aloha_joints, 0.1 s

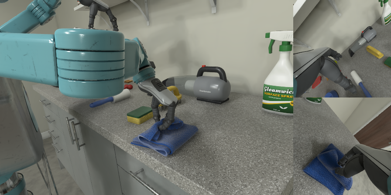R joints 77 70 -76 120 59 -106 127, 416 -397 47, -2 14 -99, 16 -98 -14, 3, tips 15 29 125, 21 48 125, 4 48 125. L joints 126 8 -80 88 -98 99 -102, 472 -23 344, 0 0 -100, -100 0 0, 96, tips 15 12 123, 21 -106 124, 4 -106 125. Torso joints 315. Camera 68 -784 291, 58 76 -29, 77 -63 -11
[2.206, 0.145, -1.394, 1.532, -1.708, 1.722, -1.777, 1.00, 0.015, 0.012, 0.123, 0.021, -0.106, 0.124, 0.004, -0.106, 0.125, 1.337, 1.229, -1.334, 2.091, 1.025, -1.856, 2.208, 0.04, 0.015, 0.029, 0.125, 0.021, 0.048, 0.125, 0.004, 0.048, 0.125, 0.315]

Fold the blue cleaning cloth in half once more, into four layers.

[2.206, 0.145, -1.394, 1.532, -1.708, 1.722, -1.777, 1.00, 0.015, 0.012, 0.123, 0.021, -0.106, 0.124, 0.004, -0.106, 0.125, 1.336, 1.226, -1.334, 2.093, 1.025, -1.858, 2.212, 0.00, 0.016, 0.042, 0.122, 0.020, 0.044, 0.123, 0.004, 0.047, 0.124, 0.315]
